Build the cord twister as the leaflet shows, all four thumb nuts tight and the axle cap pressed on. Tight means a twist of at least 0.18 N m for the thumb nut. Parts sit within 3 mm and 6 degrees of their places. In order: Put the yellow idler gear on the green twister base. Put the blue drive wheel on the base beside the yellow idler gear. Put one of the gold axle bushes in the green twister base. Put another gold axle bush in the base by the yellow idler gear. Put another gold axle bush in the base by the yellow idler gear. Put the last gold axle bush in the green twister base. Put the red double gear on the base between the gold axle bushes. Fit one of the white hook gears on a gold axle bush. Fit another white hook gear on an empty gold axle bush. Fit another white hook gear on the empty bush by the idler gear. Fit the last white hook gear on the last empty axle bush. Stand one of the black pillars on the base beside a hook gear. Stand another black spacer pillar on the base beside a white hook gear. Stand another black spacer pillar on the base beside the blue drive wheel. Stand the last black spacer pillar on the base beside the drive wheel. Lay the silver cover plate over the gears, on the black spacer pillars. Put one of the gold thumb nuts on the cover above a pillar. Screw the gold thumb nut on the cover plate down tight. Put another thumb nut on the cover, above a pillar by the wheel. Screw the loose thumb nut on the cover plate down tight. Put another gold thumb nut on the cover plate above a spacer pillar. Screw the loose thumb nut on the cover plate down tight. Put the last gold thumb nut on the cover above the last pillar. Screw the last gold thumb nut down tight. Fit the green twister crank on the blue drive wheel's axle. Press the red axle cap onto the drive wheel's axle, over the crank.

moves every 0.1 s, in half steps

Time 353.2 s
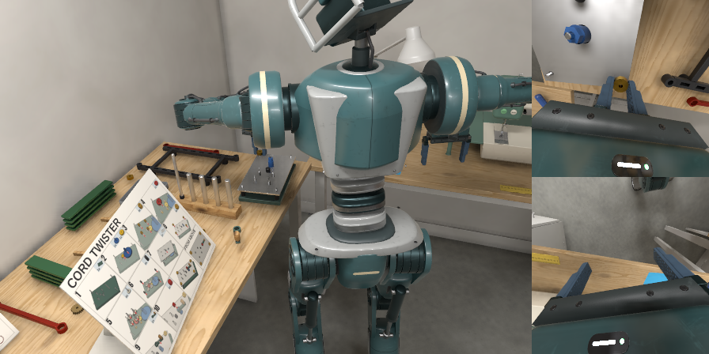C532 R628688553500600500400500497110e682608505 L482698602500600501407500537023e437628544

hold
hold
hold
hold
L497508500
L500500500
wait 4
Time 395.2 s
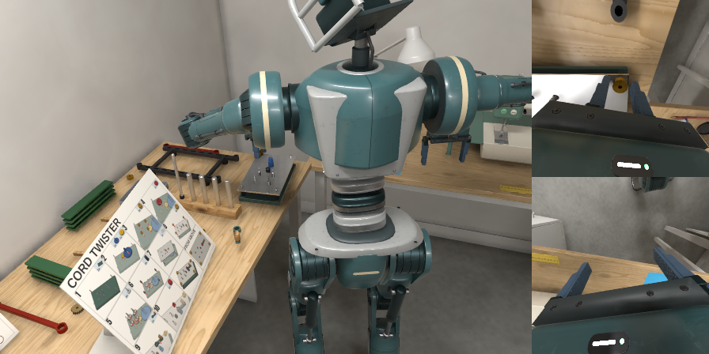C532 R628688553500600500400500497110e682608505 L481699601501600499543501590036e440640539

L500500500500440500500
L501500499500440500500
L500500500500440500500
L500500500500440500500
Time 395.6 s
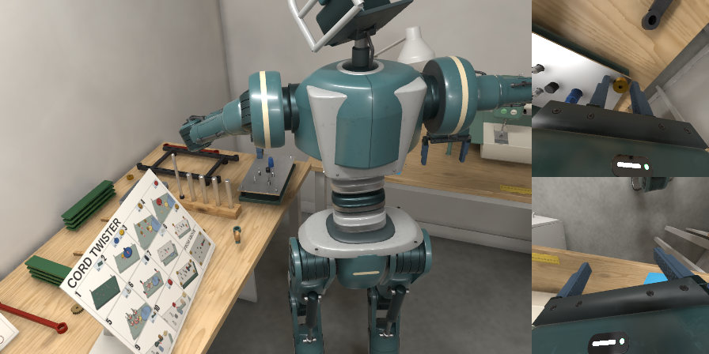C532 R628688553500600500400500497110e682608505 L482699601501600499498501600036e441642538

L500500500500440500500
L500500500500440500500
L500500500500438500500
L500500500500440500500
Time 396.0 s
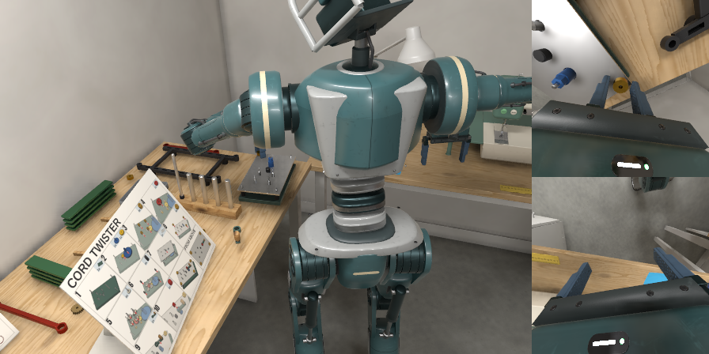C532 R628688553500600500400500497110e682608505 L482699601502600500453501588036e442644538

L499500501499440499500
L499502501499440499500
L500502500499440501500
L500500500500440500500
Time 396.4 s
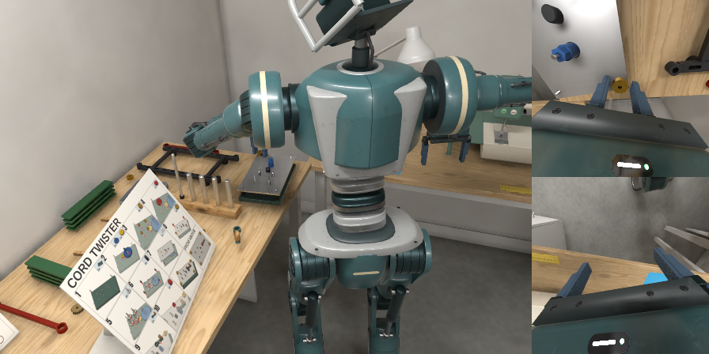C532 R628688553500600500400500497110e682608505 L482699601502600500419502558036e443647537

L500500500500440500500
L500500500500438500500
L501500499500450500500
L501500499500474500500
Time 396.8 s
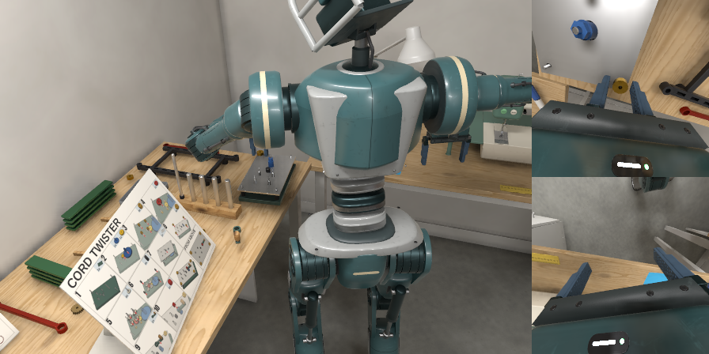C532 R628688553500600500400500497110e682608505 L482699601502600501402502522036e444649536

L500500500500492500500
hold
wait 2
L501498501
hold
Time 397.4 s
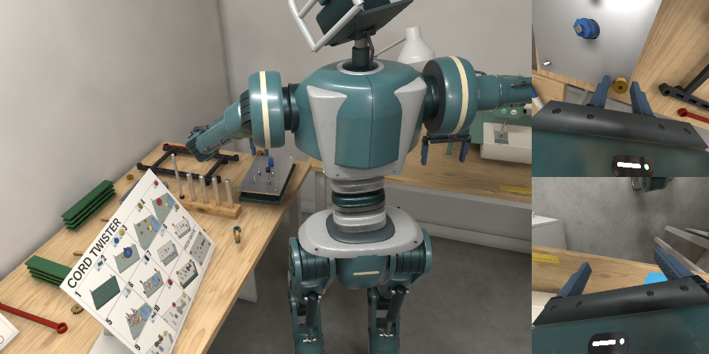C532 R628688553500600500400500497110e682608505 L482699602502600501402502520036e445649536

L500500500
hold
hold
L500500500500500500497
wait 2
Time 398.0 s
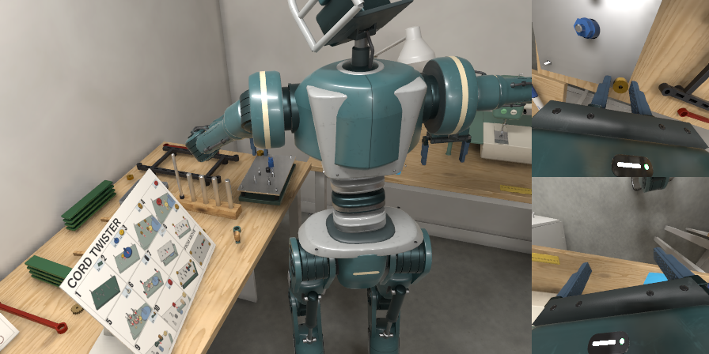C532 R628688553500600500400500497110e682608505 L482699602502600501402502520033e445649536

L500500500500500500497
hold
L500500500500500500497
hold
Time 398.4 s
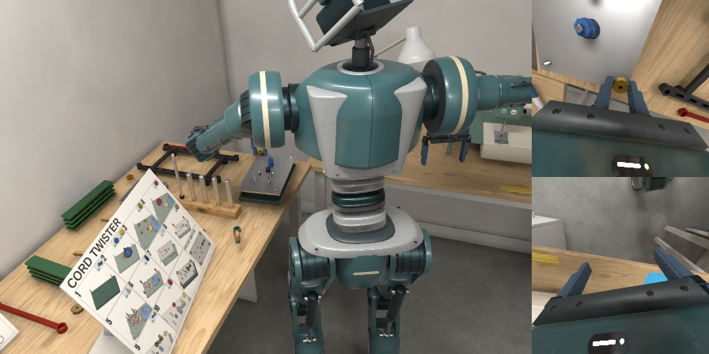C532 R628688553500600500400500497110e682608505 L482699602502600501402502520027e445649536

L500500500500500500497
hold
L500500500500500500497
hold
L500500500500500500497
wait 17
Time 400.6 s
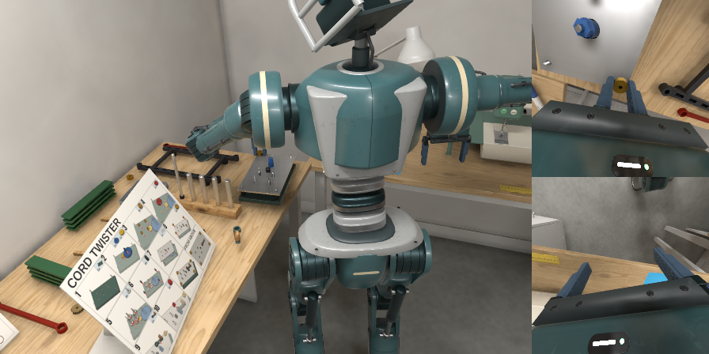C532 R628688553500600500400500497110e682608505 L482699602502600501402502520023e445649536

L500500500500506500500
L500500500500518500500
L500500500500526500500
L500500500500524500500
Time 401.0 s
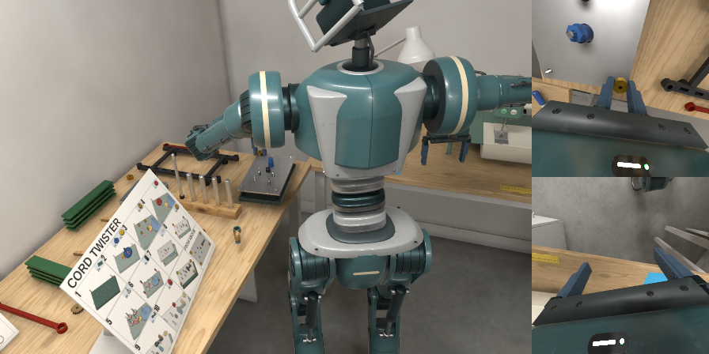C532 R628688553500600500400500497110e682608505 L482699601502600501406502534023e444649536

L500500500500514500500
hold
hold
L500500500500500500513
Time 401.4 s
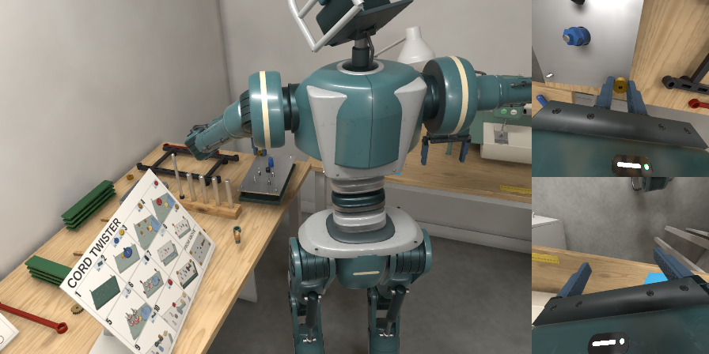C532 R628688553500600500400500497110e682608505 L482699601502600500407502537023e444648536

hold
hold
hold
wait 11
L501500501e488480508
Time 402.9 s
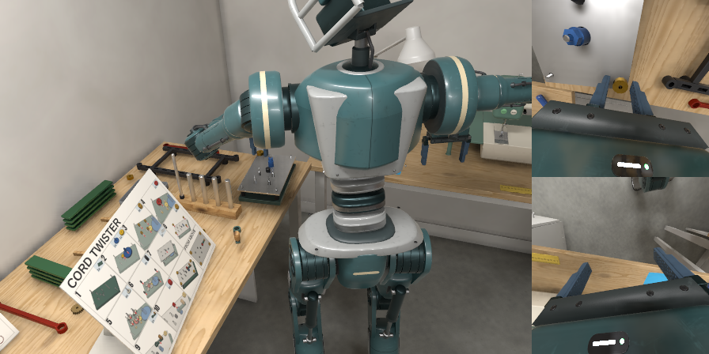C532 R628688553500600500400500497110e682608505 L482699601502600500407502537036e444648536

Le478460512
Le477456513
Le480456513
Le482456513
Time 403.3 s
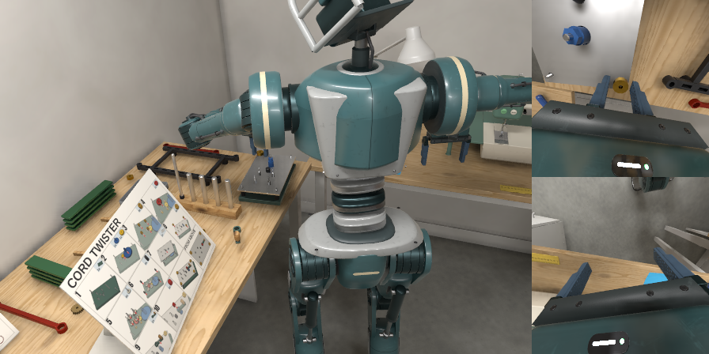C532 R628688553500600500400500497110e682609505 L482699602502600500407501537036e440639539

Le487456512
Le488456514
Le491456514
Le494456514
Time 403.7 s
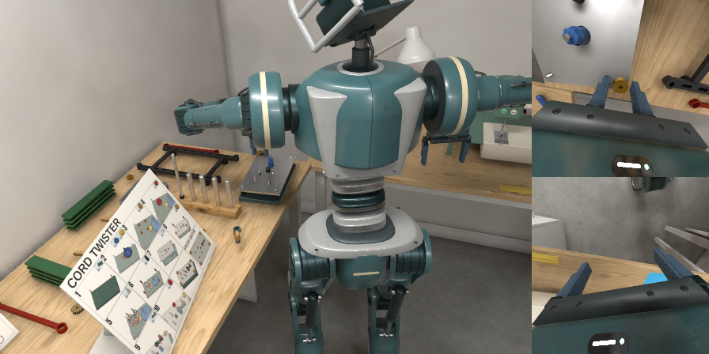C532 R628688553500600500400500497110e682608505 L482699602502600501407501537036e437630543

Le497456514
Le499460514
hold
hold
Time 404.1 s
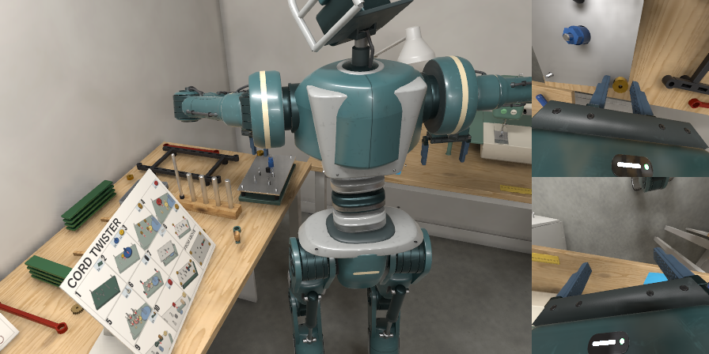C532 R628688553500600500400500497110e682608505 L482699602502600501407501537036e437622545

hold
hold
L500500500500500500497
hold
L499500499500500500497
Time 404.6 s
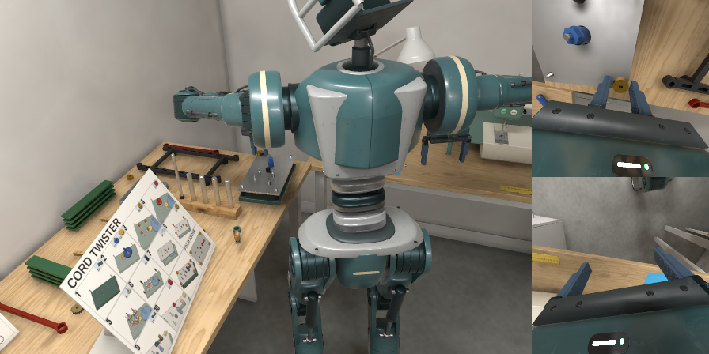C532 R628688553500600500400500497110e682608505 L482699602502600500407502537033e437622545

hold
L500500500500500500497
hold
L500500500500500500497
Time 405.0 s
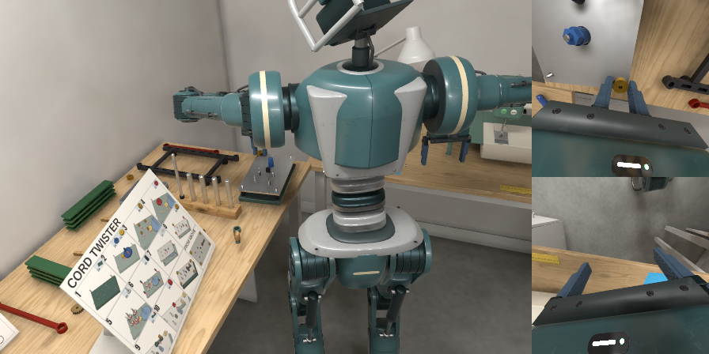C532 R628688553500600500400500497110e682608505 L482699602502600500407502537027e437622545

hold
L500500500500500500497
hold
L500500500500500500497
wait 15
L500500500500506500500
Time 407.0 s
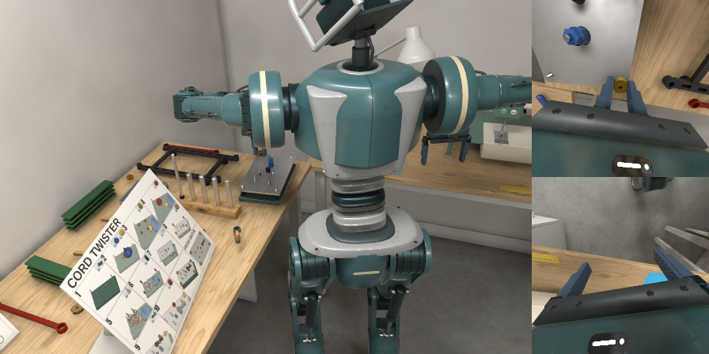C532 R628688553500600500400500497110e682608505 L482699602502600501407502538023e437622545

L500500500500520500500
L500500500500528500500
L500500500500530500500
L500500500500530500500
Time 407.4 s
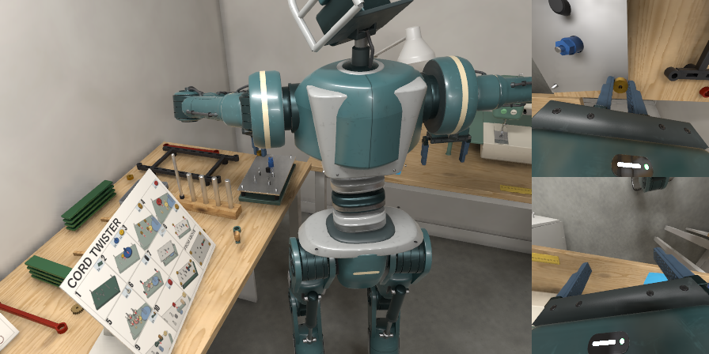C532 R628688553500600500400500497110e682608505 L482699601502600500417502556023e437622545

L500500500500530500500
L500500500500530500500
L500500500500530500500
L500500500500530500500
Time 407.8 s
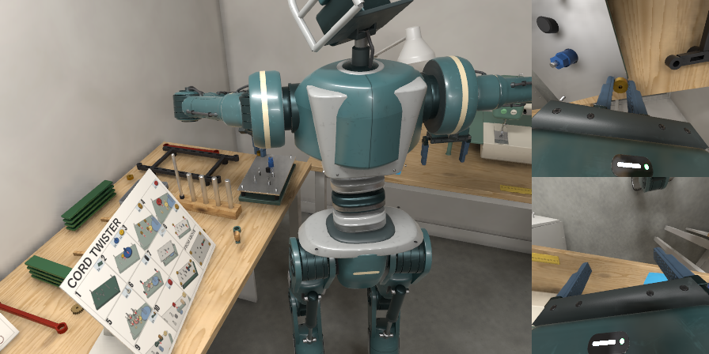C532 R628688553500600500400500497110e682608505 L482699601502600500432502573023e437622545

L500500500500530500500
L500500500500530500500
L500500500500530500500
L500500500500530500500
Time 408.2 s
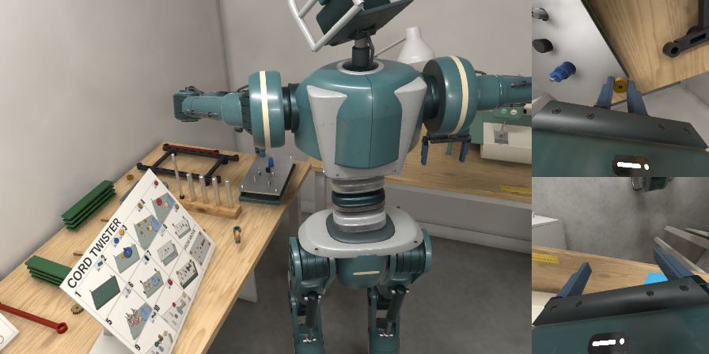C532 R628688553500600500400500497110e682608505 L482699601502600499451502587023e437622545

L500500500501530499500
L500500500501530499500
L500500500501530501500
L500500500501530501500
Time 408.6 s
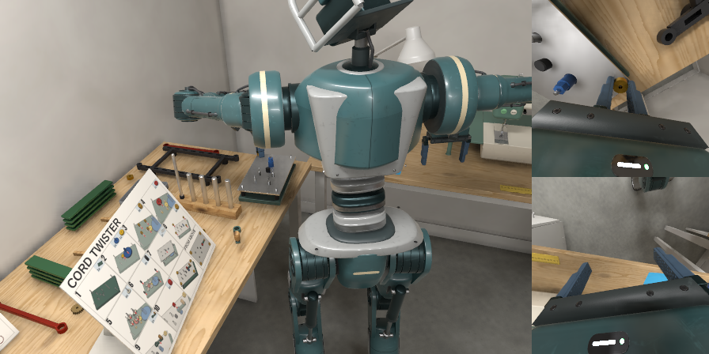C532 R628688553500600500400500497110e682608505 L482699601502600500472501596023e437622545

L500500500500530500500
L500500500500524500500
hold
hold
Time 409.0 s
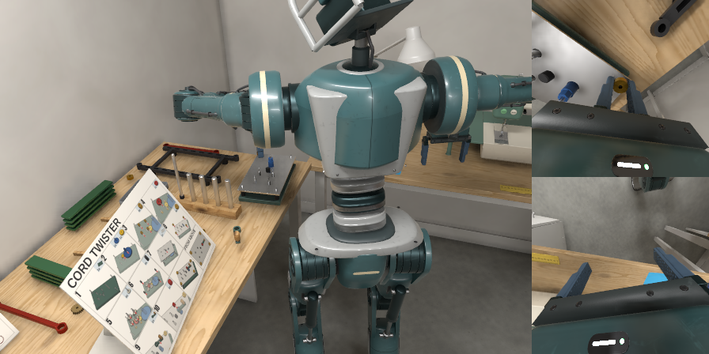C532 R628688553500600500400500497110e682608505 L482699601502600499486501599023e437622545

L500500500500504500500
L500500500500528500500
L500500500500554500500
L500500500500564500500
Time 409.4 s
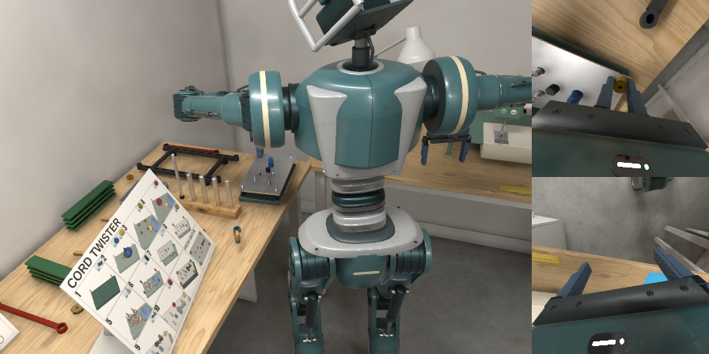C532 R628688553500600500400500497110e682608505 L482699601501600499513501599023e437622545

L500500500500566500500
L500500500500568500500
L500500500501568499500
L500500500501566499500
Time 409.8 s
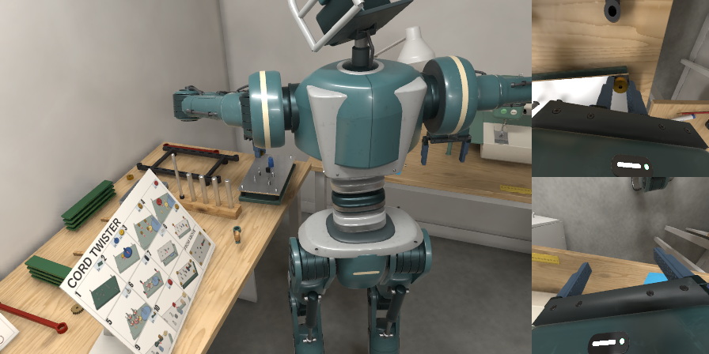C532 R628688553500600500400500497110e682608505 L481699601501600499560500580023e437622545

L500500500500566500500
L500500500501568501500
L500500500503568500500
L500500500500566500500
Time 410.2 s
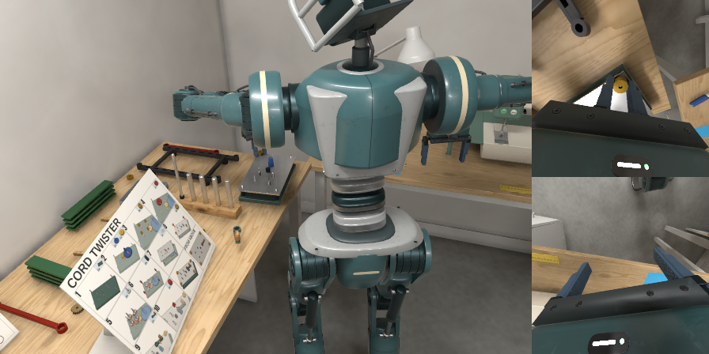C532 R628688553500600500400500497110e682608505 L481699601500600499592500540023e437621545

L500500500500566500500
L500500500500566500500
L500500500500566500500
L500500500501562499500
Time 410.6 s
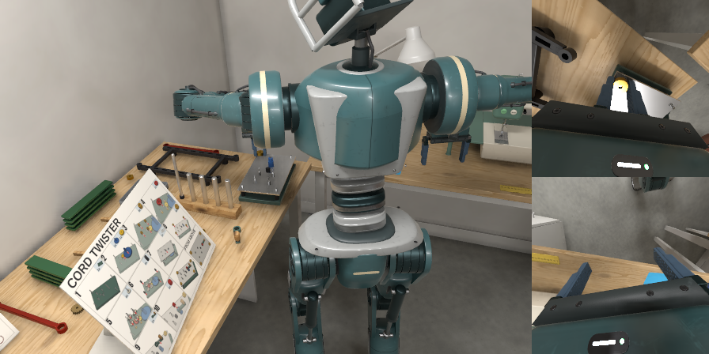C532 R628688553500600500400500497110e682608505 L481699601500600499600500491023e437621546

L500500500501538499500
L500500500500514500500
hold
hold
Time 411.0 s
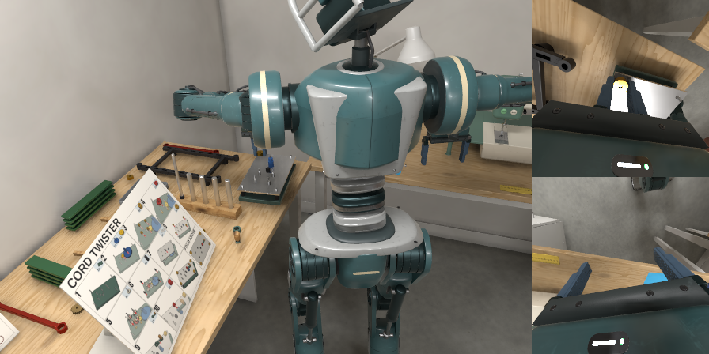C532 R628688553500600500400500497110e682608505 L481699601500600499598500479023e437621545

L500500500500500500513
hold
hold
hold
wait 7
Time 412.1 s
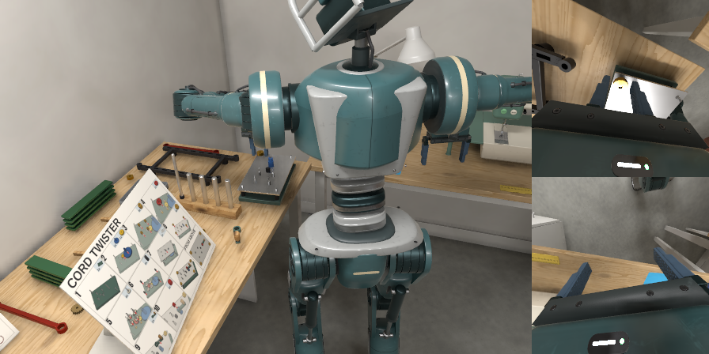C532 R628688553500600500400500497110e682608505 L481699601500600499598500479036e437621545

L500500500500486500500
L500500500500462500500
L500500500500446500500
L500500500500440500500
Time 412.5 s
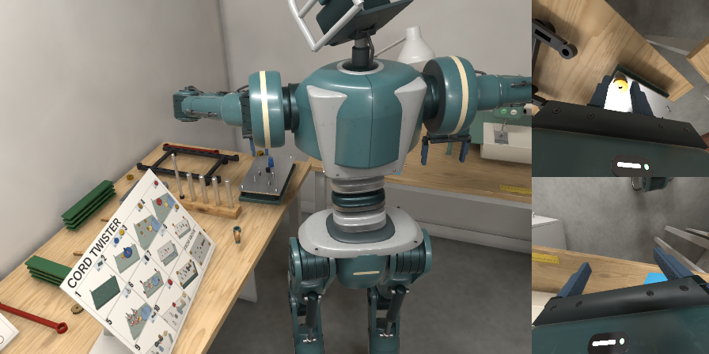C532 R628688553500600500400500497110e682608505 L481699601500600499600500510036e437622545

L500500500500438500500
L500500500500440500500
L500500500500440500500
L499500501500440500500
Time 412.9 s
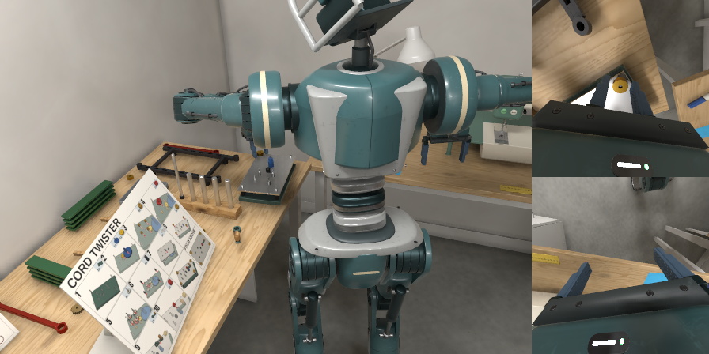C532 R628688553500600500400500497110e682608505 L481699601500600499584500553036e437623545

L499500501499440499500
L500500500499440499500
L500500500499440501500
L500500500499440501500
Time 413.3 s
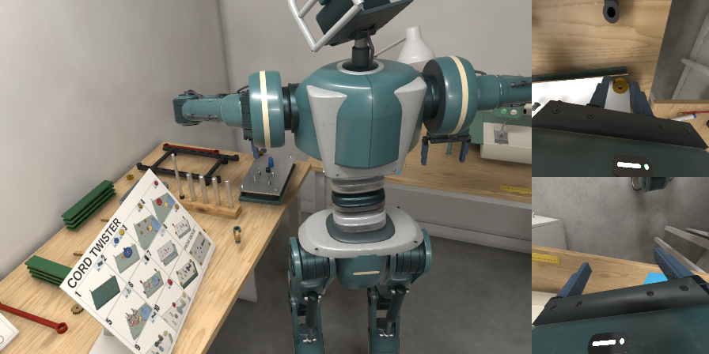C532 R628688553500600500400500497110e682608505 L481699601501600499552501586036e437625544

L500500500500440500500
L500500500500438500500
L501500499500440500500
L501500499500440500500
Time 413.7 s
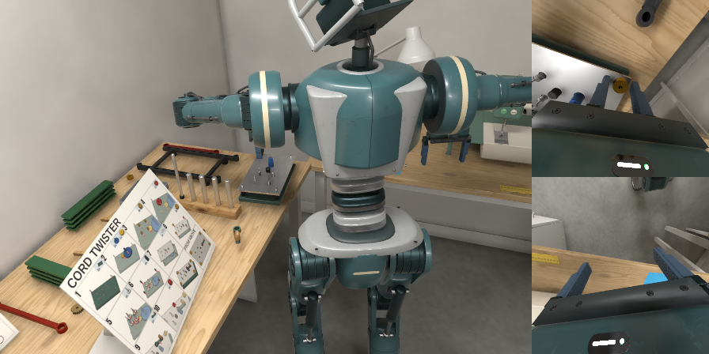C532 R628688553500600500400500497110e682608505 L482699601502600499508501600036e437626544

L500500500500440500500
L499500501500438500500
L500500500499440499500
L500500500499440499500
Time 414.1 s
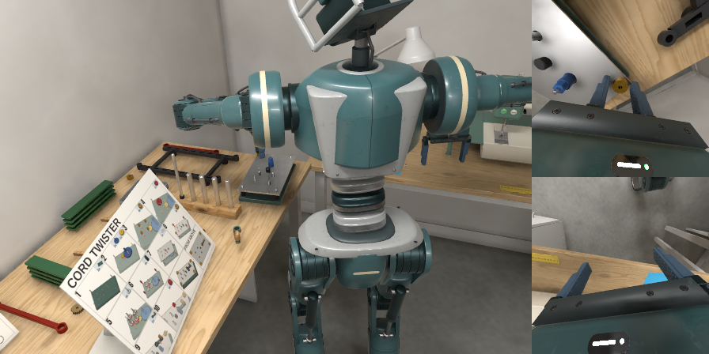C532 R628688553500600500400500497110e682608505 L482699601502600500462501592036e437628543

L500500500500440500500
L500500500500440500500
L501502499499440501500
L500502500499440501500
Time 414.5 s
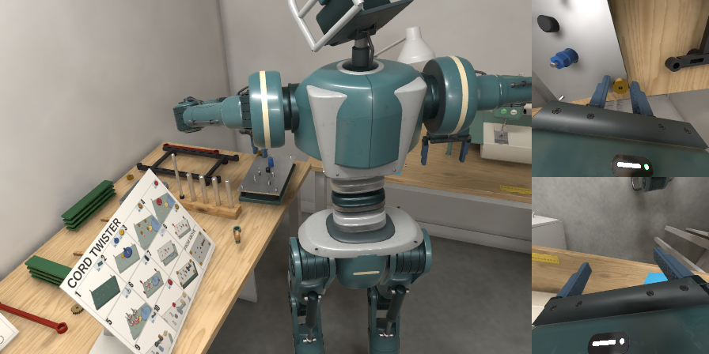C532 R628688553500600500400500497110e682608505 L482699601502600500425501566036e437629543

L501500501500440500500
L500498500500440500500
L500500500500438500500
L500500500500454500500
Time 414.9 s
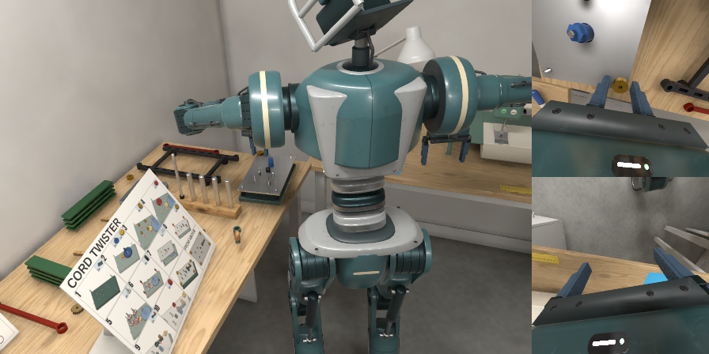C532 R628688553500600500400500497110e682608505 L482699601501600501403501526036e437631542

L500500500500478500500
hold
hold
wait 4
L500500500500500500497
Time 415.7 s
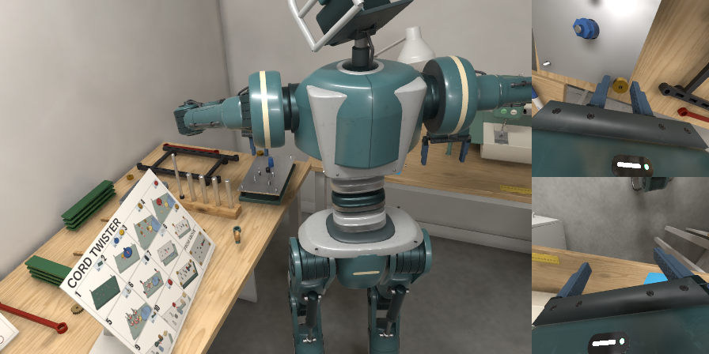C532 R628688553500600500400500497110e682608505 L482699602501600501402501521036e437631542

hold
hold
L500500500500500500497
hold
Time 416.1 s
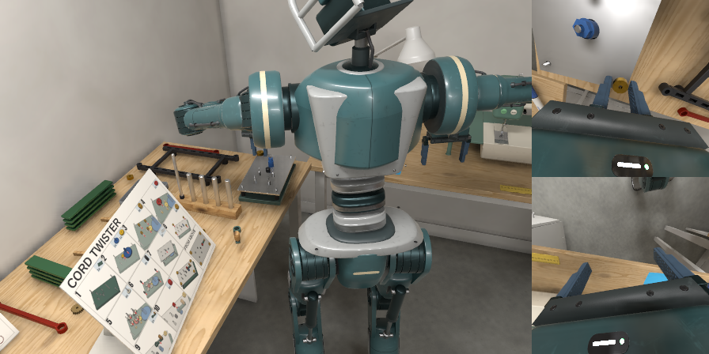C532 R628688553500600500400500497110e682608505 L482699602501600501402501521030e437631542

L500500500500500500497
hold
L500500500500500500497
hold
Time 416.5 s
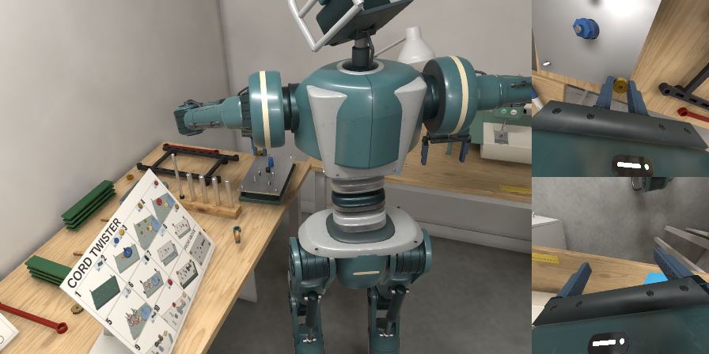C532 R628688553500600500400500497110e682608505 L482699602501600501402501521023e437631542

L500500500500500500497
hold
L500500500500500500497
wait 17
L500500500500518500500
L500500500500550500500
L500500500500572500500
